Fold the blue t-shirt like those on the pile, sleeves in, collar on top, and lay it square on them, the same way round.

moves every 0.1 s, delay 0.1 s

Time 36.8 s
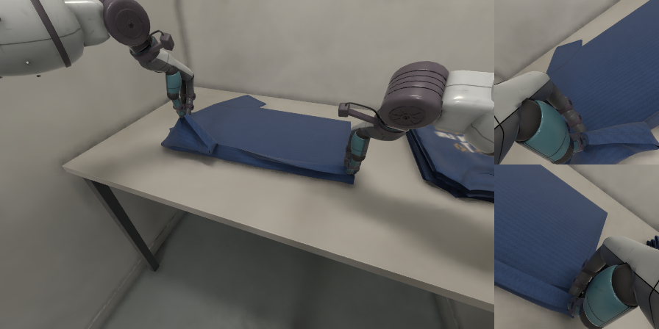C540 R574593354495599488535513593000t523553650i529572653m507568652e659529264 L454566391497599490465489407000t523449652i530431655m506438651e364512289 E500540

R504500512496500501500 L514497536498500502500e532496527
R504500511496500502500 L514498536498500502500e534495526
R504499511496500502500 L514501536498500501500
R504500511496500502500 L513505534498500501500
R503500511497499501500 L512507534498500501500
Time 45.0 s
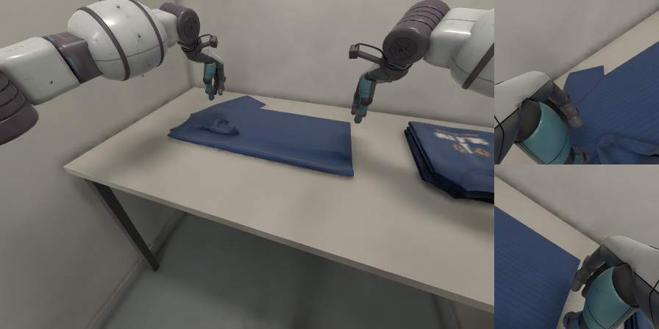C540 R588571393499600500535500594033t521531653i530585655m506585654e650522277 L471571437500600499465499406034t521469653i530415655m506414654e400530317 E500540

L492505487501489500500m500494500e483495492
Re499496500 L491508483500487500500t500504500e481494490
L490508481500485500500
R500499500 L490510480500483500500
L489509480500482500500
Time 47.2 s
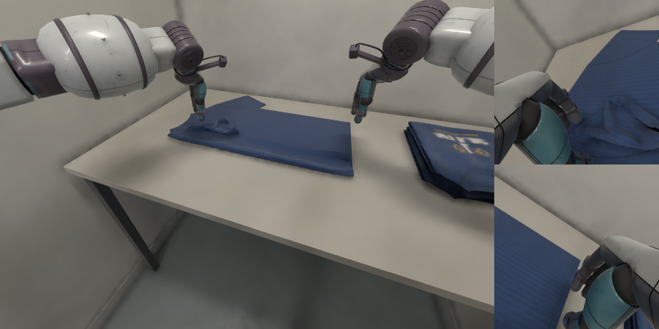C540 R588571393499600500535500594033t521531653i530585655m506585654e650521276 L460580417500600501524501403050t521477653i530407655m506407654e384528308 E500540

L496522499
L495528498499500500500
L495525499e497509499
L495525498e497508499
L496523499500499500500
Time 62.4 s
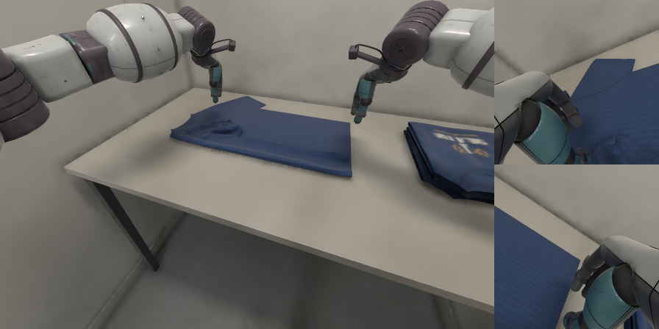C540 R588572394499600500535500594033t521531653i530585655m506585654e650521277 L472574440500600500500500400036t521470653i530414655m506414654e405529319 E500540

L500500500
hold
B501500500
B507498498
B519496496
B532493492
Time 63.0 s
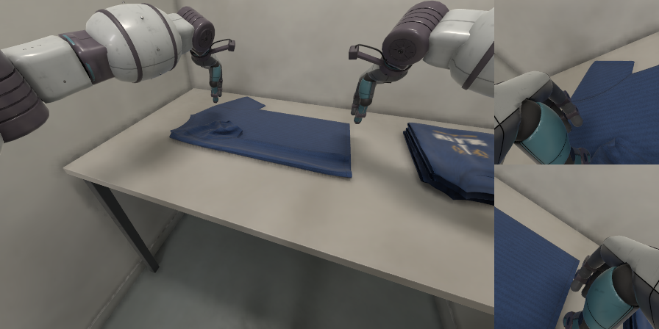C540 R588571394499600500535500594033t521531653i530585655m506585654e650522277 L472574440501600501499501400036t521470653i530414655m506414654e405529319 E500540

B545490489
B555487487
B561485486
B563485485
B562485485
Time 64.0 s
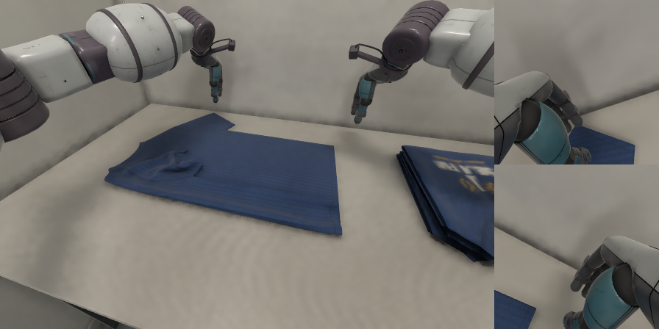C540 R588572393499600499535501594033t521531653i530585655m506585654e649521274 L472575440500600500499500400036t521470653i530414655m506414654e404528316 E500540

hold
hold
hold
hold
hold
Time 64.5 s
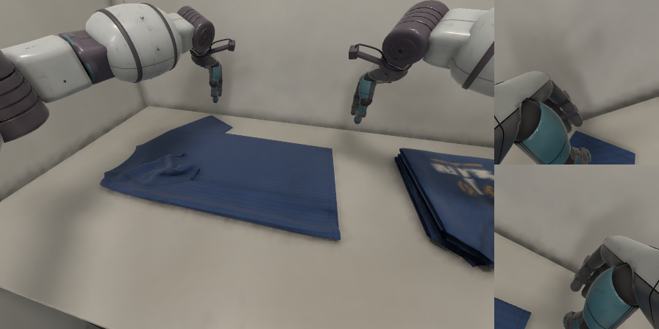C540 R588571394499600500535500594033t521531653i530585655m506585654e650522277 L472574440500600501499501400036t521470653i530414655m506414654e405529320 E500540

hold
hold
hold
hold
hold
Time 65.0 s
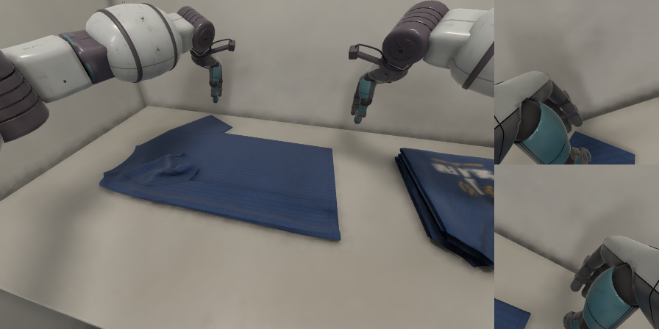C540 R588572394499600500535500594033t521531653i530585655m506585654e650522277 L472574440500600500499500400036t521470653i530414655m506414654e405529319 E500540

R499502500t500498500i500501500m500502500 L499502501500499500500
R497503500 L498504502500497500500
R495506499500499500500m500501500 L496506503500494500500
R494509499i500501500 L494508504500492500500
R492513498500498500500 L492510506500490500500
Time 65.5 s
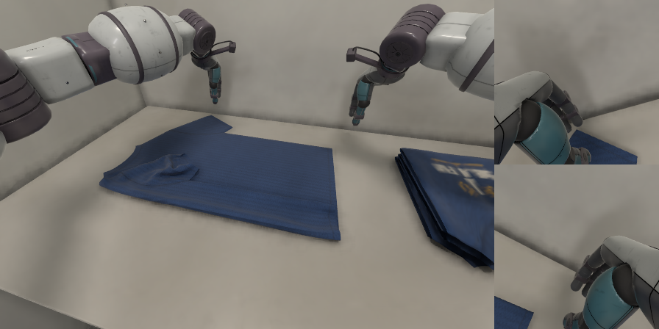C540 R586574393499600500534501594036t521530653i530586655m506587654e650522277 L471576441500600500505500400036t521470653i530414655m506414654e405529320 E500540

R489515499 L491512507500488500500
R487517499501498500500 L491514508500486500500
R486518499501498499500 L490515509500485501500
R486518499500498499500e496503506 L489516509500484501500
R486518499500498500500e496502506 L490517509500484501500
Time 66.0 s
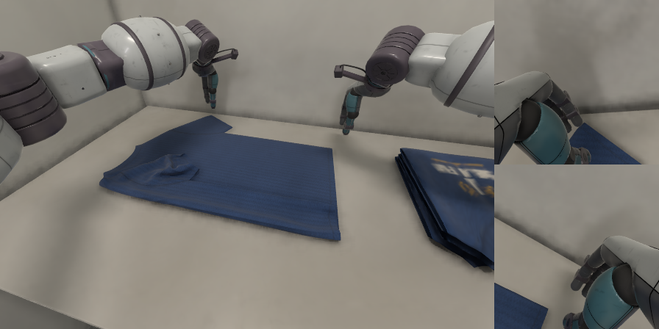C540 R580582393500600501531499595037t521529653i530587655m506587654e649525279 L466583445500600500528500404036t521470653i530414655m506414654e410532321 E500540

R487518498500498500500 L489518509501485501500
R487518498500498500500 L490517509501485501500e517504505
R488516498501498500500 L490514509500486501500
R489514498501498500500 L492512508500487500500
R490513498 L493512506500489500500
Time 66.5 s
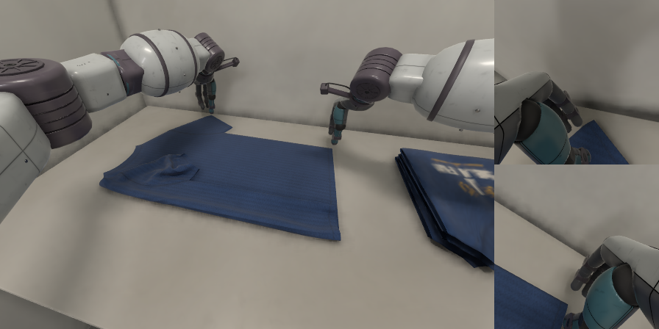C540 R574591392500600501528499596037t521529653i530587655m506587654e647527282 L460591450500600500553500415036t521470653i530414655m506414654e418534324 E500540

R491511498500499500500 L494509506500490501500
R493508499500499500500 L494507504500493501500
R496506499 L497506503501496501500
R498508499 L498508501
R499511499 L500512500500499500500
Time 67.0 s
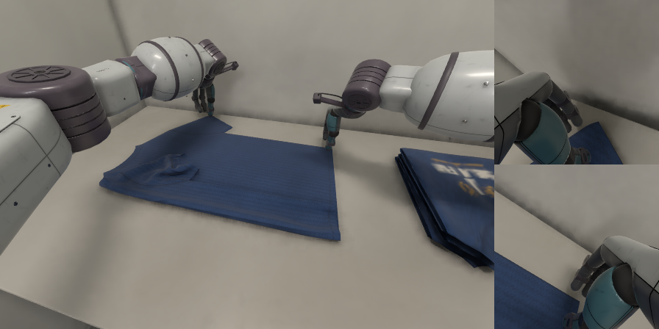C540 R570596391500600501527499596037t521529653i530587655m506587654e646529284 L458595452500600500564501423036t521470653i530414655m506414654e425537326 E500540

R500513500 L500512501
R500511500 L500510502
R500506500 L500506501
R500502500
hold
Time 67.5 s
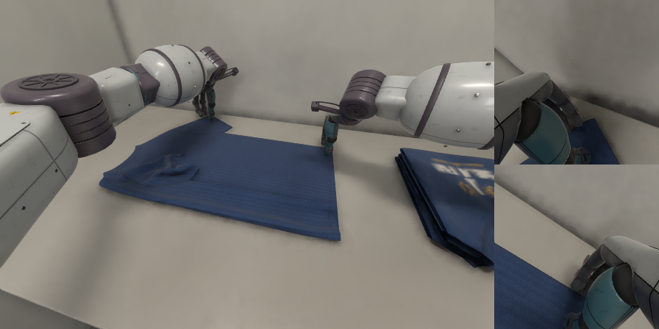C540 R570600391500600501527499596037t521529653i530587655m506587654e646531284 L457600452500600500564500423036t521470653i530414655m506414654e426540326 E500540

hold
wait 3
R501501500
hold
hold
hold
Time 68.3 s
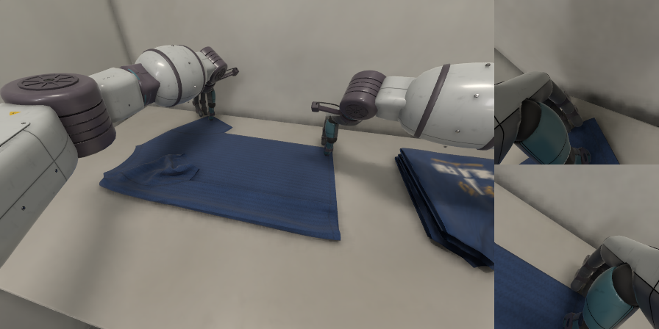C540 R570601391500600501527499596037t521529653i530587655m506587654e646532284 L457600452500600500564500423036t521470653i530414655m506414654e426540326 E500540

R500501500 L500501500
R500502500 L500502500
R500504500 L500504500
R500504500 L500504500
R500504500 L500504500
R500504500 L500504500
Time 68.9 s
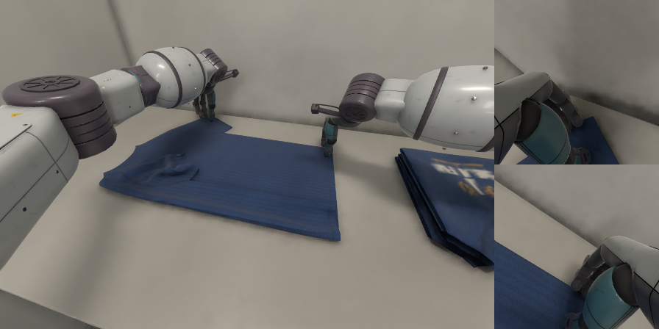C540 R570602391500600501527499596037t521529653i530587655m506587654e646532284 L457602452500600500564500423036t521470653i530414655m506414654e426541326 E500540

R500504500 L500504500
R500504500 L500504500
R500505500 L500504500
L500505500t500501500
R500504501 Lm500499500
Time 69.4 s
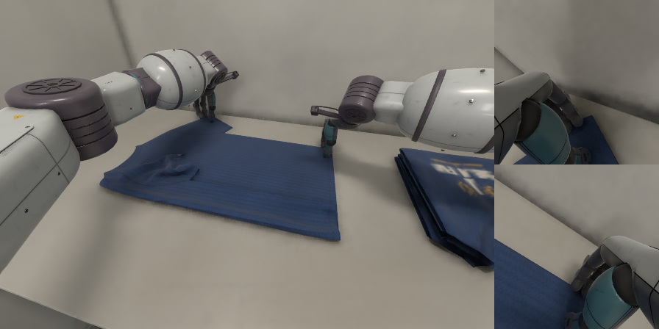C540 R570603391500600501527499596036t521530653i530587655m506587654e646533285 L458603453500600500564500423036t522470653i530414655m506414654e426542326 E500540

Rt501499501
L500505501t499502500
Rt501498501
R500505501
hold
Li500499499
Lt499502500
Li500499500
R500505500 Lt499502501
Rt502498500 Lt500499500
Lt500495500i500502500m500502500
Lt500494499i500503500m500503500
R500505501499500500500t501497500 L500506501
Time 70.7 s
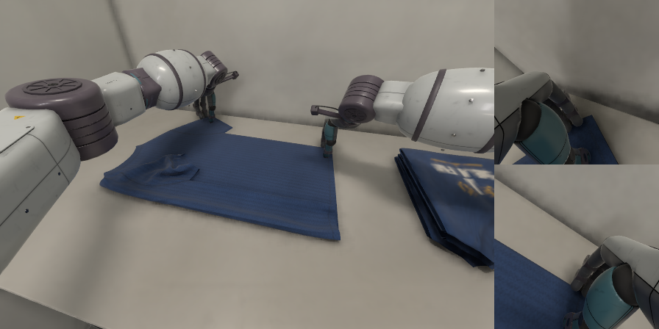C540 R570603392500600501527499596036t521530653i530587655m506587654e646533285 L458603453500600500564500423036t521470653i530413654m506413654e426542326 E500540

R499505501498500500500 Lt500498500i500501500
R499504501t501497501 L500505501499500500500
Rt501499501i500498500m500499500
R500505500t500502500 L500506500m500501500
R500505499t501511498i500493499m500497499 L501506499t500499500i500501500
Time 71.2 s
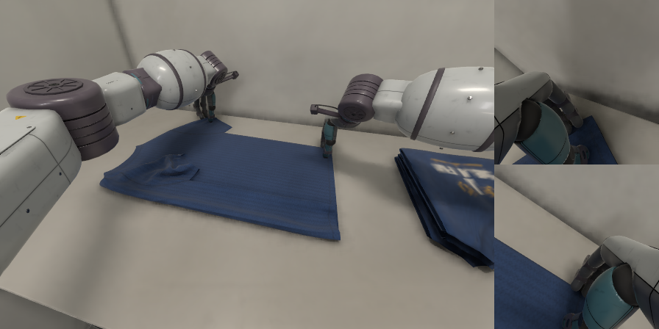C540 R570603392500600499527501596037t522529653i530586655m506586654e645533285 L458603453500600500564500423029t521466653i530415654m506416654e427542326 E500540

R500505499t501519495i500488497m500494498 L501505499t501495499i500504499m500503499
R500504499t502524494i500485496m500492498 L502505499t501490498i500507499m500504499
R500504499i500488497m500493499 L502506499t502483495i500512497m500506498
R500503498t501511497i500492498m500495499 L501505499t502482494i500512497m500506498
R499503498t500507498i500494499m500496500 L501504498t502485495i500510497m500506498
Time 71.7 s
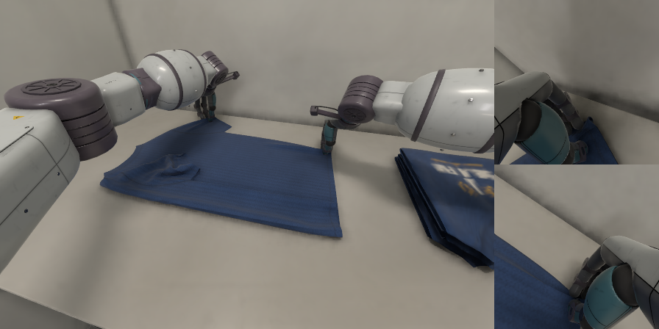C540 R570604391500600499527501596004t523551648i530572651m506578652e646533285 L458603452500600500564500423015t522457651i530422653m506421653e426542326 E500540

R499503498t500507498i500493498m500496500 L501504498m500505500
R499504498t500508498m500496500 Lt500493498i500505499
R500505498i500491498m500496500 L501504499t500492498i500506499m500504500
R500505498t501509497m500496499 L501505499i499507498
R500505498t501509497i500489497 L501505499t501490497i499509498m500504499
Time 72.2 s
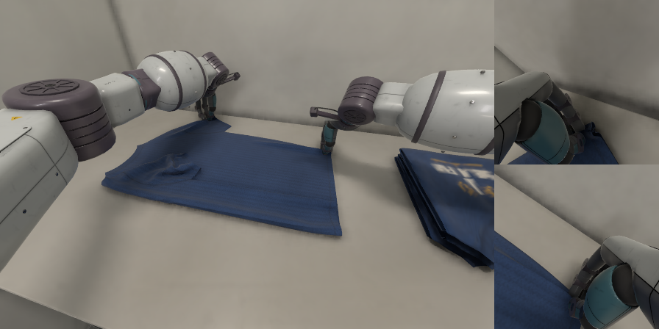C540 R570604390500600500526500596000t523552649i530572652m506572652e646534284 L459604451500600500564500423000t523447648i530428652m506427652e425542326 E500540

R500505498t501511497i499489497m500497500 L501506499m500504499
R500505498 L501506499i500510497
R500505498t501512496i499488496m500497500 L501506499t501489496i500511497m501504500
R500506498t501513495i500486495m500496499 L501506499t501488496
R500506498 L502506499
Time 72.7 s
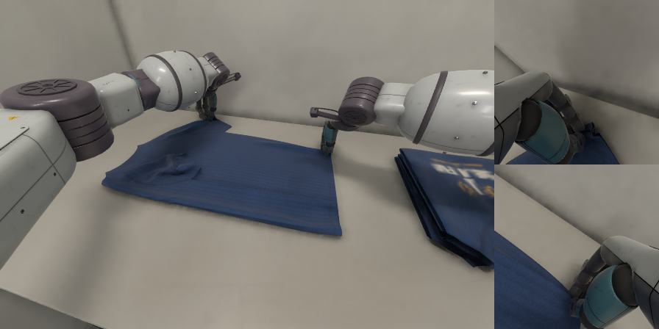C540 R569604389500600500526500596000t523552650i529571653m506569652e646534284 L460603450500600500564500423000t523447649i529428653m506430652e425542326 E500540

R500505498t501514495 L502506499t501487495i500512496m500504499
Lt501486495
Rm501497499 L501506500i500513496
Ri499485495
Lm500504498
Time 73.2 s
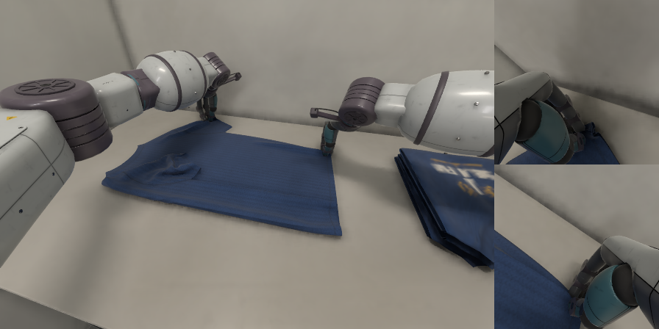C540 R569603388500600500527500596000t523552650i530571654m506568652e647534284 L460603450500600500564500423000t523447650i530428654m506431653e424542326 E500540

Rt501515494 Lt501485494i500514495m500505498
Rm500497499
hold
Ri500485495 Li499514495
Rm500497499
hold
Ri500484494m500496499
Rt502516494
hold
Rt501517494
R500506500
hold
Rt501517493i500483494m500496498
hold
hold
Rt501518493
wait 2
Rm501496498
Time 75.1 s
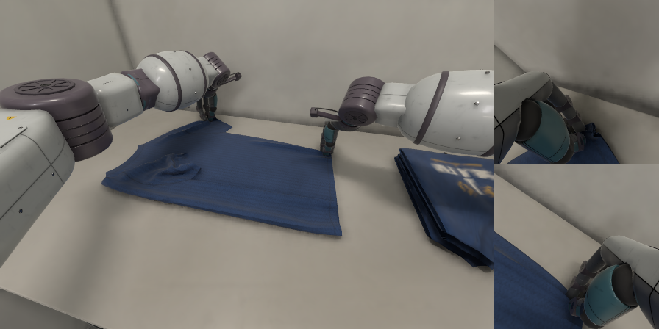C540 R569603388500600500527500596000t522553651i531569654m506566652e647534284 L460603450500600500564500423000t523447650i530428654m506433652e424542326 E500540

hold
Ri498484494
Rm500495498
hold
Rt503518493
L500506500
hold
Ri498484493
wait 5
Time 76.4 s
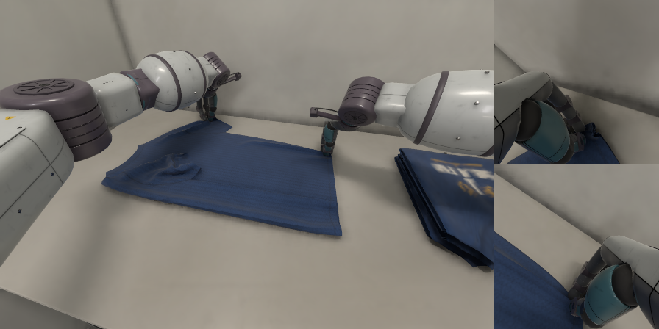C540 R569603388500600500526500596000t520553651i529568654m506565653e647534284 L460603450500600500564500423000t524447650i530428654m506433652e424542326 E500540

R501506500499500500500
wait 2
R502505500 L500502500
R502504500 L500497499
R501503500 L500492499500501500500
R501501500 L500488499
R501500499 L499486498500502500500
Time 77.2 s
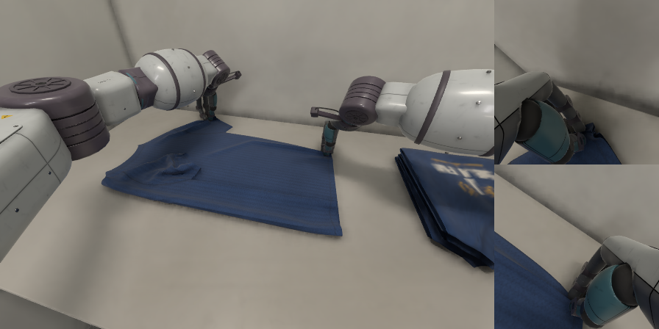C540 R569603387500600500526500596000t520553651i529568654m506565653e647533283 L460601449500600500564500423000t523447650i530428654m506434652e423541325 E500540

R501498499500500500500 L499486496500503500500t501484494
R500497498 L498485495500503500500
R499496498501500500500 L498484494501504500500
R499495497 L498482492501505499500i499515495m500502500
R499495496501500499500 L497482489501506499500e477488493
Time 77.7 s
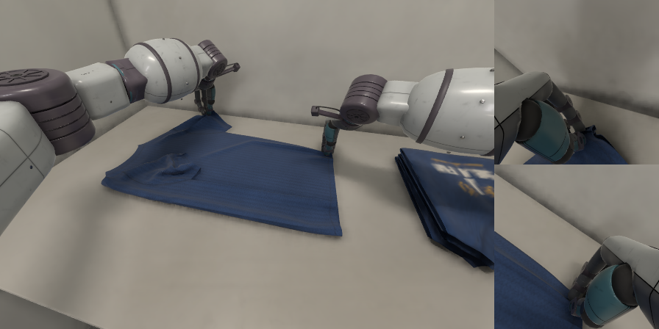C540 R569602387500600500526500596000t520553651i529568654m506565653e647533282 L459594447500600501560501420000t524447651i530428654m506435651e417537324 E500540

R499495496502500499500 L497482487501507499500
R499495495 L496482486502509500500t501483493i500516494m500502499
R499495495502500500500 L495482484502510499500
R498495494502500500500 L494482483502511499500
R498496493502500499500 L493483481502512499500
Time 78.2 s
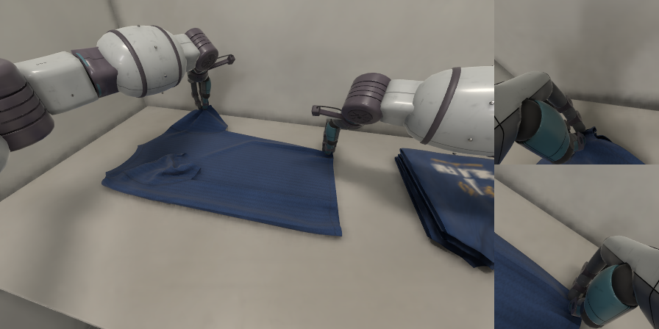C540 R569599385501600503526497596000t520553651i529568654m506565653e648533281 L458584440501600505548504412000t523447651i531428654m506437651e403533319 E500540

R498495493502500499500 L493483478502513499500
R498496492503500499500 L492484476502514499500e463496480
R498496491503500499500e503498495 L492485475503515499500e462495477
R498496491503500499500 L491487473503516499500i498516494e462498475
R497494491503500499500 L491487472503517498500e462500473
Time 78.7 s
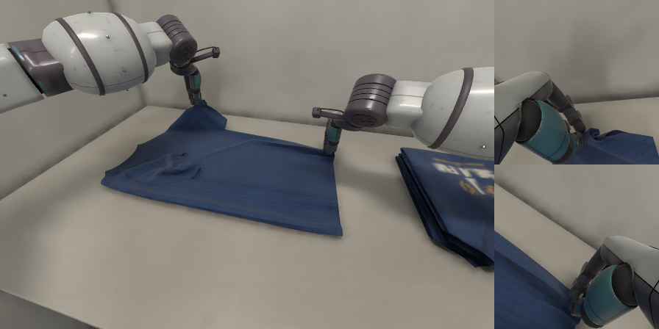C540 R568597381502600508526492596000t520553651i529568654m506565653e650532278 L454575429503600509526508404000t523446651i531428654m506438651e384530309 E500540

R497499490503500499500 L491492471503518498500e463506473
R497498490503500499500 L491493472503519498500e465505472
R498498490503500499500 L491495470503520499500e466506470
R498496491504500499500 L491495469504520498500e467504468
R497499489504500499500 L490499467504520498500e469508469
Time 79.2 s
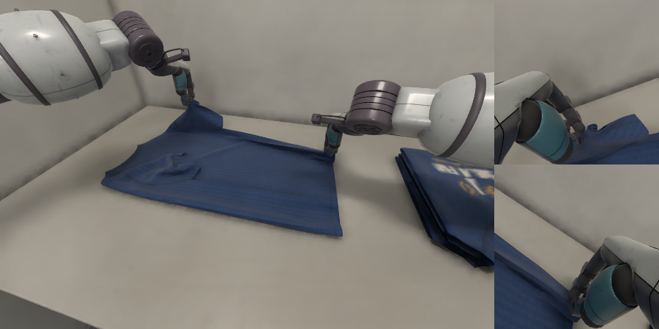C540 R566595376504599514526486595000t520553651i529568654m506565653e652532276 L450570414508599515494515401000t521446650i530428655m506438651e366531295 E500540

R497500489503500499500e503502496 L489500468503520498500e471509469
R497501489503500499500 L489504469503519499500e474511470
R498497491504500499500 L490502471504519498500e477508470
R498501490503500499500 L491506470503519498500
R498501491503500499500 L492505472503518498500
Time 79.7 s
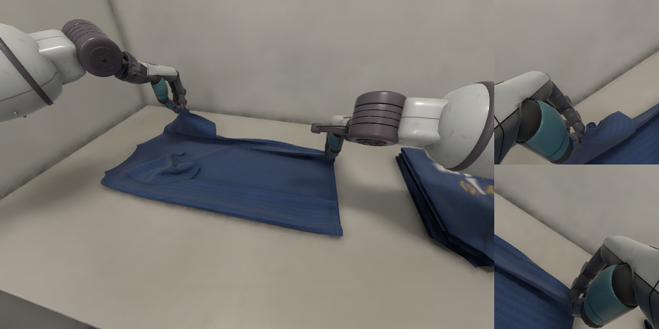C540 R565594371505598521526479594000t520553651i529568654m506565653e654532273 L445570397515597518461523411000t521446650i530428655m506437651e351535279 E500540

R498505491503500499500 L491510473502517499500
R498503492503500499500 L491511475503516499500
R498503492503500499500 L492513477503515499500
R498503493502500499500 L493513479502514499500
R498503493502500499500 L494515481501513499500
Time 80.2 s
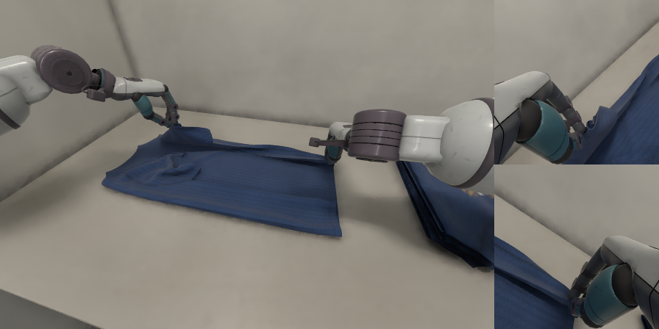C540 R564596367507596526525473593000t520553651i529568654m506565653e655535272 L441575384521596520437529428000t521445650i530428655m506437651e343541266 E500540

R499503494502500499500 L494516483502512499500
R499504494502500500500 L495517484502511499500
R499505495502500500500 L494516485501510499500e495505490
R499505496 L495516487500508499500
R500505497501500499500 L496516489501507499500
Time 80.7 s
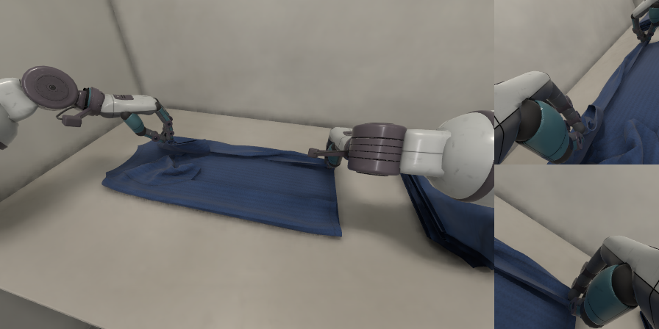C540 R563597364508595530525469592000t520553651i529568654m506565653e655536271 L438583375526595519424532443000t521445650i530428655m506437651e340545259 E500540

R500503498 L497517491501506500500
R499504497 L498518493500505500500
R499504498501500500500 L499516495500504500500
R499504498 L499515496500503500500
R500504499 L499514497
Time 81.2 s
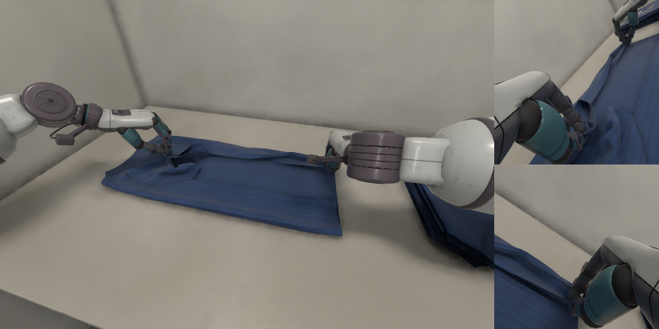C540 R563599362509595531525467591000t520553651i529568654m506565653e655537271 L437591370529594517419533452000t521445650i530428655m506437651e338548256 E500540

R500504499 L500513498500501500500
L500512499
R500503500 L500510500
L500507500
hold
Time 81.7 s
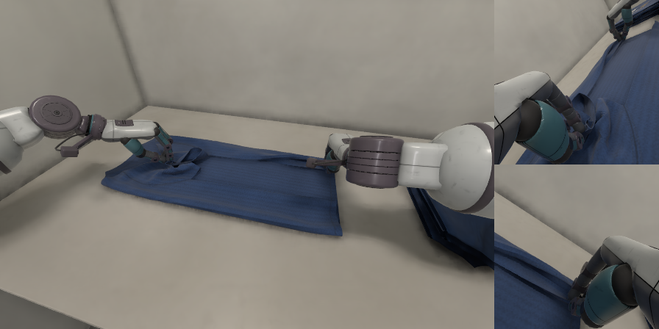C540 R563600362508594532525467591000t520553651i529568654m506565653e655538271 L437597369529594517418533453000t521445650i530428655m506437651e338551256 E500540

hold
hold
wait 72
R499500497 L499499497
R498499493e501497499 L498498493
R498499491e500497499 L497498490e496495491
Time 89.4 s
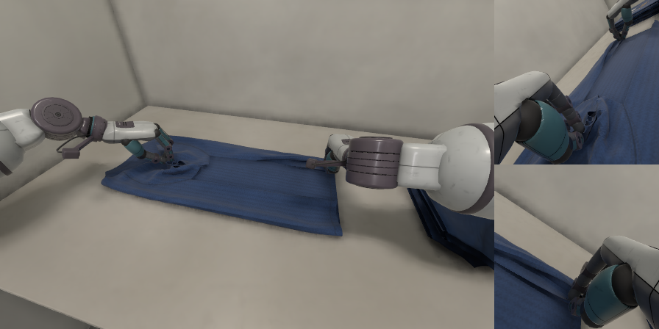C540 R563601362508594532525467591000t520553651i529568654m506565653e655538271 L437597369529594517418533453000t521445650i530428655m506437651e338551255 E500540

R498499492 L497498490
R498500492 L497499490
R497500492 L498501490500501500500
R498499493m501495498 L497499491
R498499493 L497498492
